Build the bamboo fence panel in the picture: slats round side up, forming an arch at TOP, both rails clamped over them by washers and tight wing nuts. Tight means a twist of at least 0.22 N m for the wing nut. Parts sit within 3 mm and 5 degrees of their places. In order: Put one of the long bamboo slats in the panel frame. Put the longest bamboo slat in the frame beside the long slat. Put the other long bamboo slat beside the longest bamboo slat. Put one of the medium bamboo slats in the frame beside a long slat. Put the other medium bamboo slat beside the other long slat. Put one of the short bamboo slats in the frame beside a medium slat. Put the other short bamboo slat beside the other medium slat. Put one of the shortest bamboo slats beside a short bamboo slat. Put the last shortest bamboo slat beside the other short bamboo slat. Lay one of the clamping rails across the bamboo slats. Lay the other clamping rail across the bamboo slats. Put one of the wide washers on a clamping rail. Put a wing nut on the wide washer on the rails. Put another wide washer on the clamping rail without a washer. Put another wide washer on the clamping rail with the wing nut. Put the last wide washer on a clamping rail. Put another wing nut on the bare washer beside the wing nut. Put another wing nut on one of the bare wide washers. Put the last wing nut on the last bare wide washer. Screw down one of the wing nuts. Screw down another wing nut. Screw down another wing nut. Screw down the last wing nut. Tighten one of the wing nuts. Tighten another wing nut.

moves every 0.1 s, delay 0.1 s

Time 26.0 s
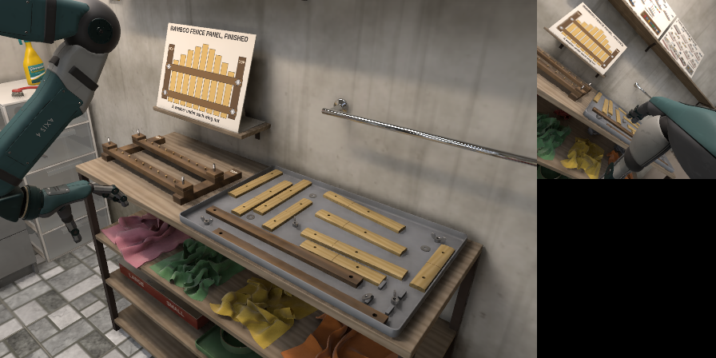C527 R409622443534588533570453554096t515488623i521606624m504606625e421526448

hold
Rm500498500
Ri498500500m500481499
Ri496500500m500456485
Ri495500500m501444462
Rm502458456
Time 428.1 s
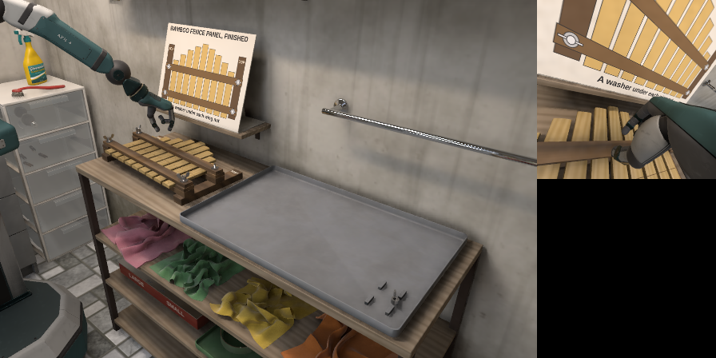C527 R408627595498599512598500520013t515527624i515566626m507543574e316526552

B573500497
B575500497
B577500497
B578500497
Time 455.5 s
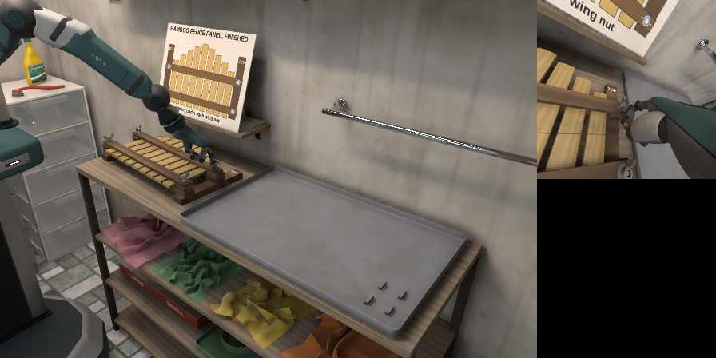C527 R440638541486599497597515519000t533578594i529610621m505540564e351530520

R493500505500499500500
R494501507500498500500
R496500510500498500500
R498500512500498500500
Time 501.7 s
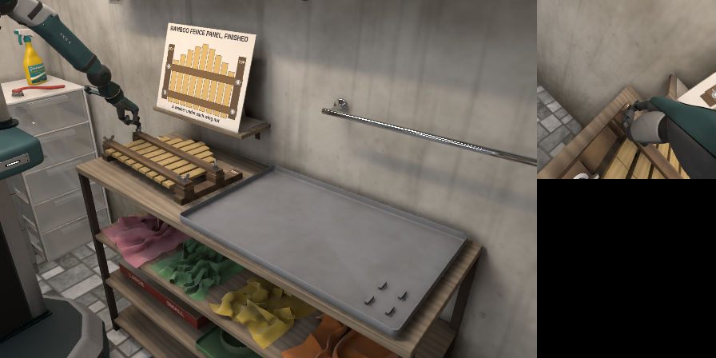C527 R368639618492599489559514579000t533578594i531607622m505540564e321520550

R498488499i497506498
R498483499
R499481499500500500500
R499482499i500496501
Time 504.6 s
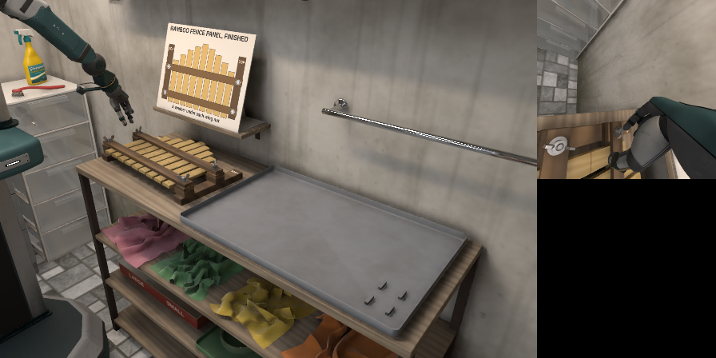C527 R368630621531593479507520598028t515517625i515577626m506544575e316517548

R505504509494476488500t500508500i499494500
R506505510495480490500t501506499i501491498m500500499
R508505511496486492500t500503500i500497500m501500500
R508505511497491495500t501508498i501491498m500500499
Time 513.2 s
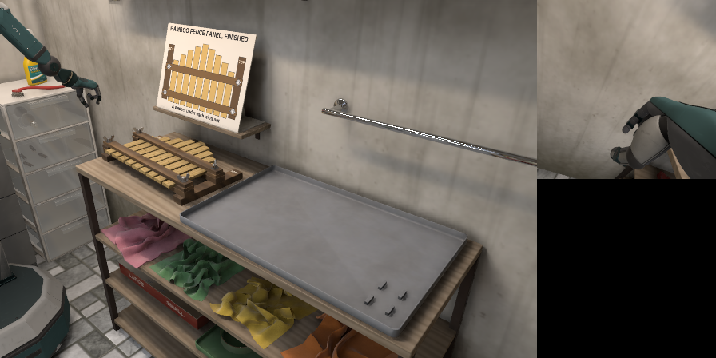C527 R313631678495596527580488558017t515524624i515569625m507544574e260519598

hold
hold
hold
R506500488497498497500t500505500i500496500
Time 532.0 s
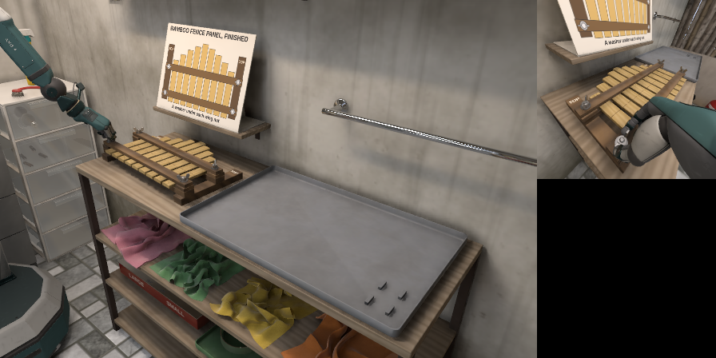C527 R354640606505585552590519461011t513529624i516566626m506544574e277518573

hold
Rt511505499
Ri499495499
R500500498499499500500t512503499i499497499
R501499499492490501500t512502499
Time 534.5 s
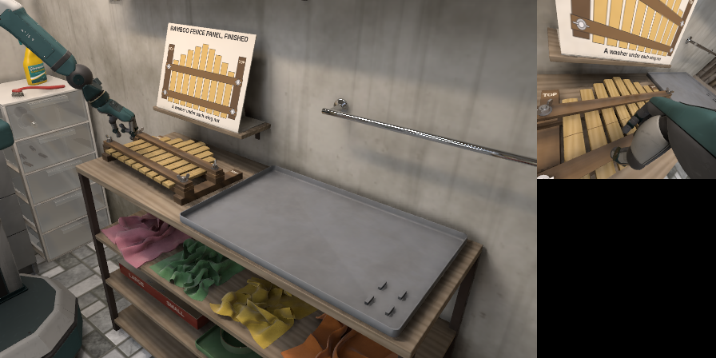C527 R376631588488596525599514493017t516525624i515570625m506544574e294515554

B560500499
B551500499
B541500499
B529500499
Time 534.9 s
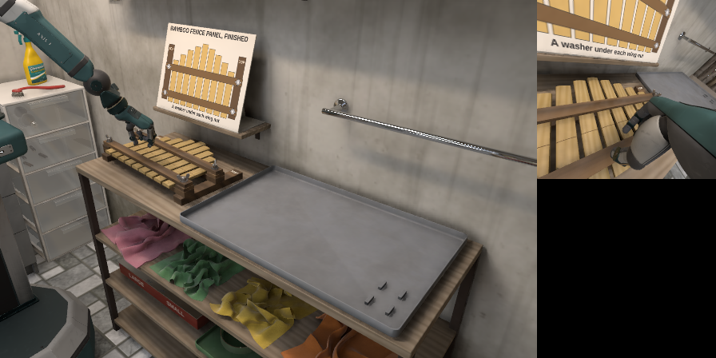C527 R395631571488596525599515492017t516525624i515570625m506544574e313515538

B515500500
hold
hold
hold
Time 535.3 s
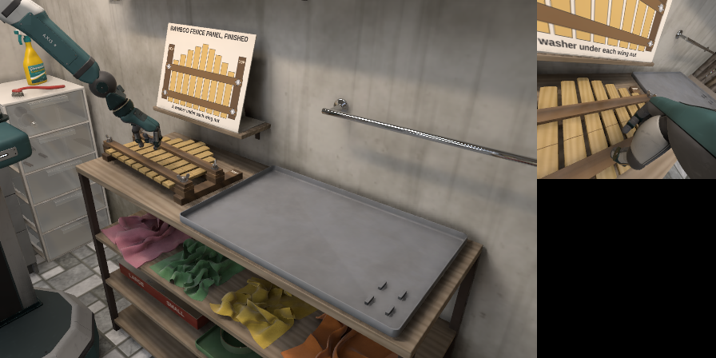C527 R401631566488596525599514492017t516525624i515570625m506544574e319515533

hold
R500500500
hold
hold
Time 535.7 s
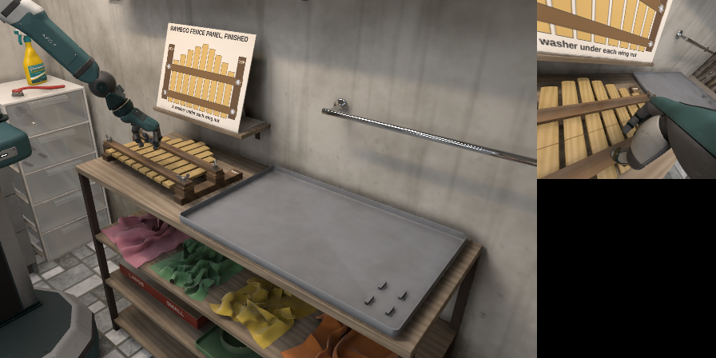C527 R401631566488596525599514492017t516525624i515570625m506544574e319515533

hold
R506500494496494498500t499504500i500495500
R513500488492488497500
R519500482488483495500t500504500i500495500
R522500478485479494500t501506499i501494499
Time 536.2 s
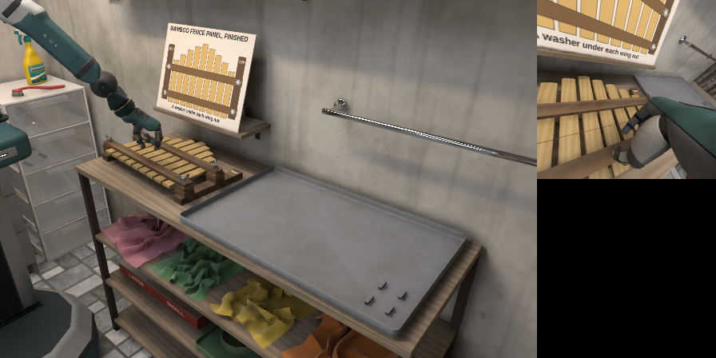C527 R404631564488598519599512500013t515527624i515567625m506544574e320516533

R524499476483476494500t500501500i500499500
R524500476483476495500t501504499i501494499m500500499
R524501476483477495500t500497501i500501501m500500501
R523501476483477494500t500498501
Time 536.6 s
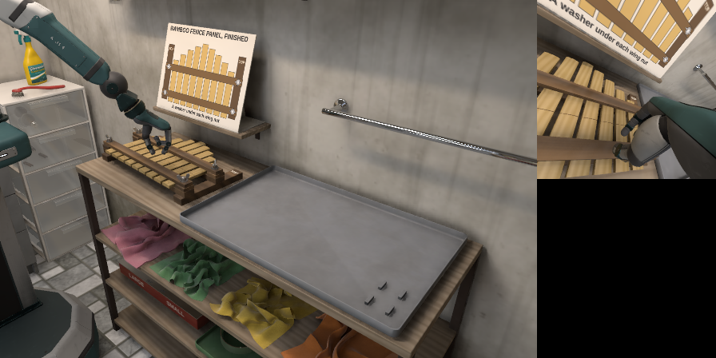C527 R413631554494600493595507529007t515531624i516563625m506544574e325519531

R522501476482476494500m500500501
R522501475482476495500
R523502475482477496500
R522502476482478496500
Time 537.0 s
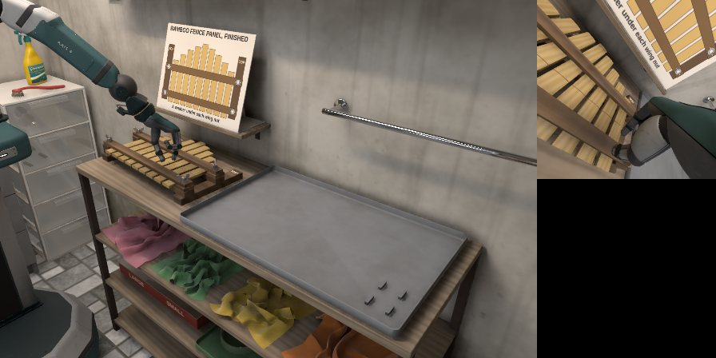C527 R422632545506596472584510554010t515529625i516563626m506544575e330523529

R519502478484480496500
R516502482486483496500
R513503485489487497500
R509504489492491498500
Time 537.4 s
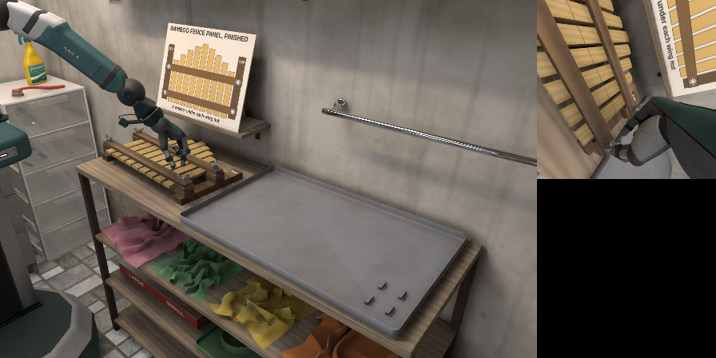C527 R432632535525585453563523574010t515529625i516563626m506544575e334526527

R504502494496495499500
R501500498
hold
hold
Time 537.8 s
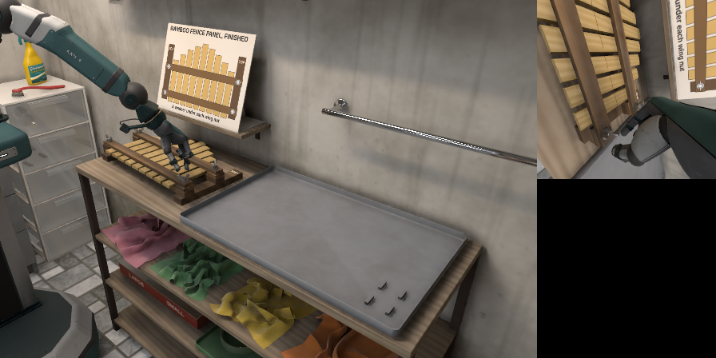C527 R435633532530581450557527578010t515529625i516563626m506544575e335528526

R500506500
R499511500
R500514500
R500513500
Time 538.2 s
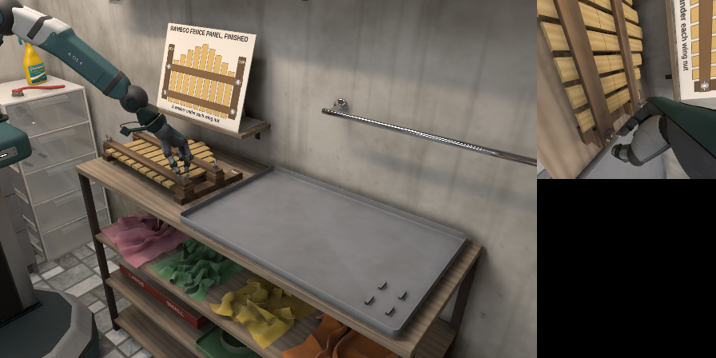C527 R435636532530581450557527578010t515529625i516563626m506544575e336529526

R500510500
R499507500501501500500
R500503499506508498500
R501501499511514497500t500501500i499501500
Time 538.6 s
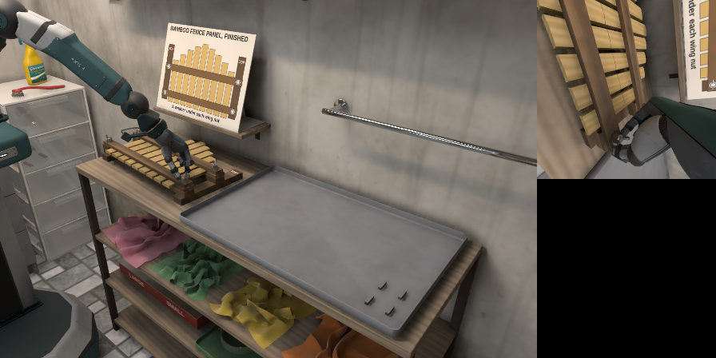C527 R435640532530582450558526577010t515528625i516563626m506544575e338531526

R502499499513518500500
R502499498513519506500i499501499
R503499498513520508500t502502499
R503499498513520507500
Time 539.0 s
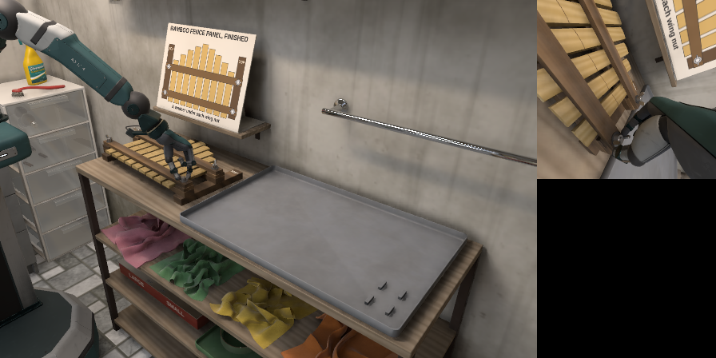C527 R435640531518589458574516565011t513528625i515564626m506544575e339531526

R502499498512521506500t503503499
R502499498512521506500
R502499497512522505500t502504500i500498500m500500499
R502499497512522504500t502507499i501494499m500500497
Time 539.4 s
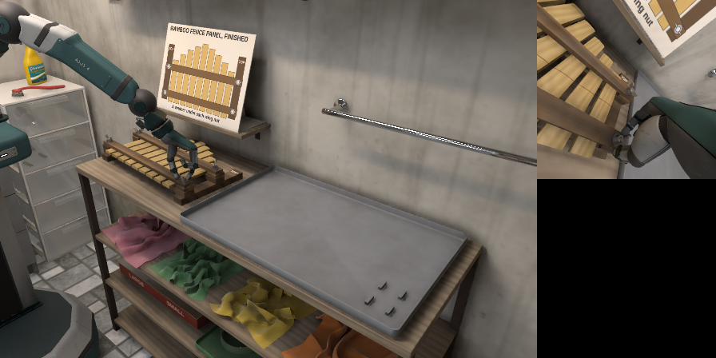C527 R435640531496597475590514540011t514529624i515564625m507544575e341534524

R501499497512522503500t502510498i502491498
R501499497511522502500t502507498i501494498m500500497
R501499497511522501500t502506499i500497499m500500497
R501499497511522500500t502504500i499499500m500500497
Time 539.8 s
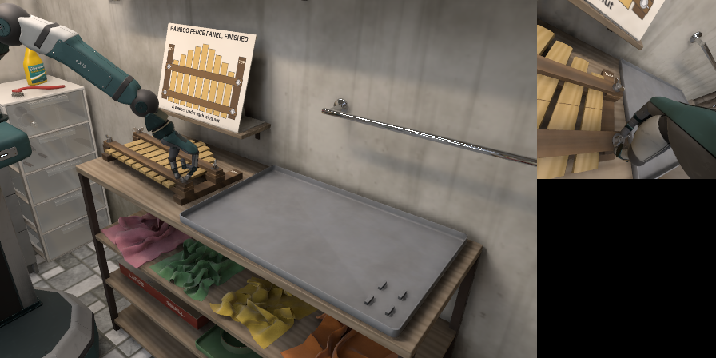C527 R435640531487599492598514516006t513531624i516561625m507544572e341534523

R500499496512522500500t503503499m500500497
R499500496512522499500t503501499i500501500
R499500496512522499500i500501500m499500500
R499500496512522498500t504501500m500500502
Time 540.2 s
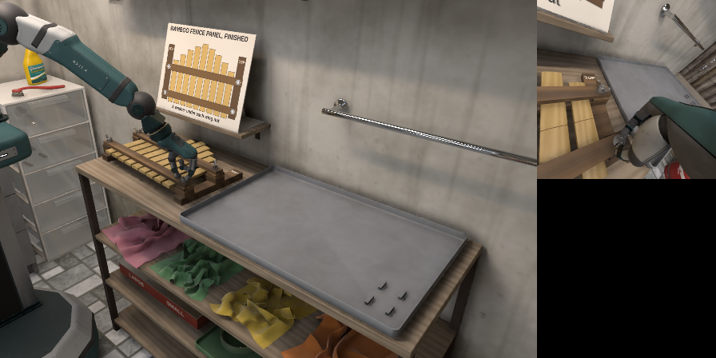C527 R436640531488599512598514487007t511530624i516561625m507544568e341534522

R498500496512522497500
R498500496513522496500m500500502
R497501496513522495500
R497501496513521495500
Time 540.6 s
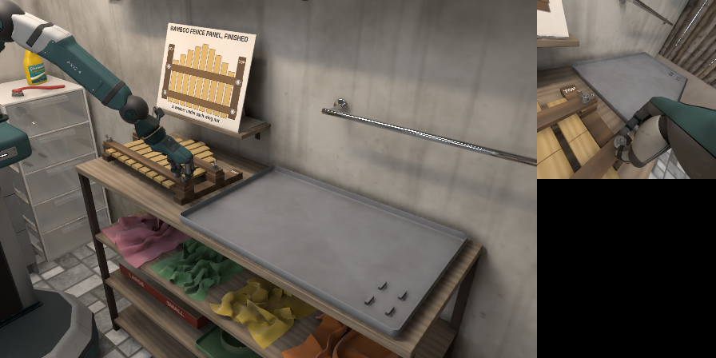C527 R436640531499595532590515460008t510530624i516562625m507544570e339532521

R497501496514520494500
R497501497513519493500i499500500
R497501497509512495500m500500501
Rt506501500
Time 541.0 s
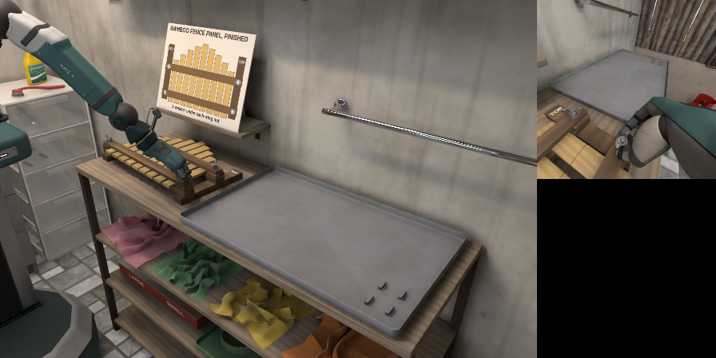C527 R435640531520585548576517438009t509530624i516564625m506544571e338530520

hold
Rm500500501
hold
Rt506502500
R499501498499499502500i499498499m500500499
R501500499492490505500t506501501i499499500m500499500
R502499500485479508500t506497501i499503500m500500501
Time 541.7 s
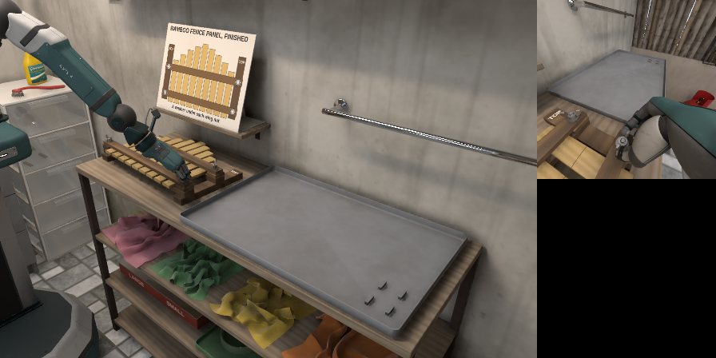C527 R435640531521585549576517437009t509530624i516564625m506544572e338530520

R502496501483475509500t505495501i499506501m500500502
R503493501486478507500t503495500i499506500m500500502
R502488501491485504500t501496500
R501485501495491502500m500500501
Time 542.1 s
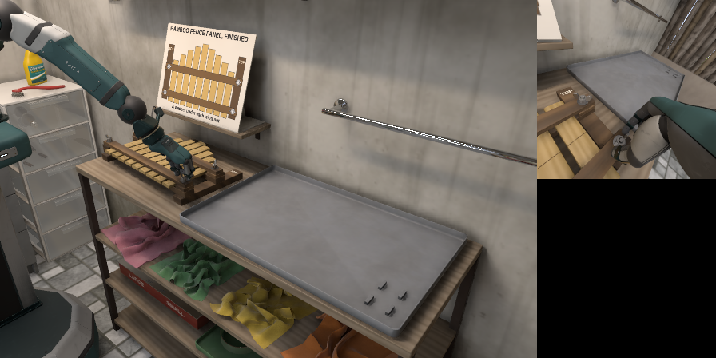C527 R435639530499595532590515459015t515526625i515568626m506543573e339531520

R500482501t500499500
R500483501
R500489500500500500500
hold
